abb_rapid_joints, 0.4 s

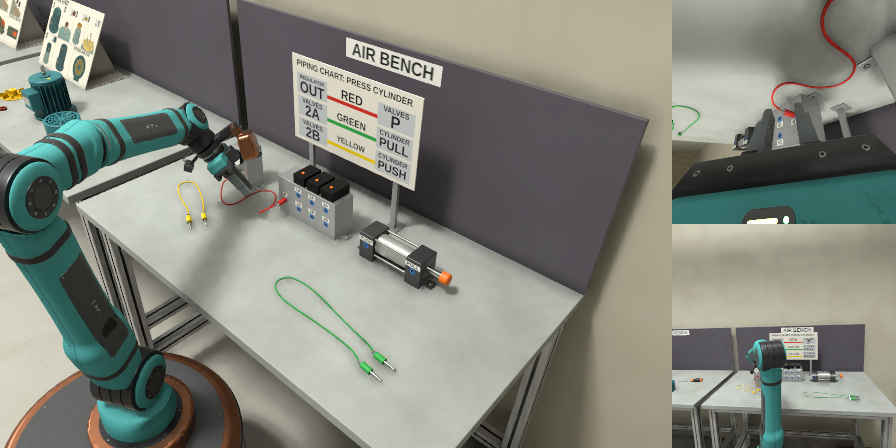R joints -40 -15 124 -38 67 81, 490 189 91, 47 -35 -81, 48 87 -10, 29. Camera -26 -980 893, 46 66 -59, 83 -56 1
MoveAbsJ [-39.5,-15.4,124.1,-38.3,67.1,80.6], vmax, fine, tool0;
g_MoveTo 28.5;

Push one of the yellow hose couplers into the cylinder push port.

MoveAbsJ [-46.1,-8.4,117.9,-31.1,87.8,115.7], vmax, fine, tool0;
g_MoveTo 31.5;
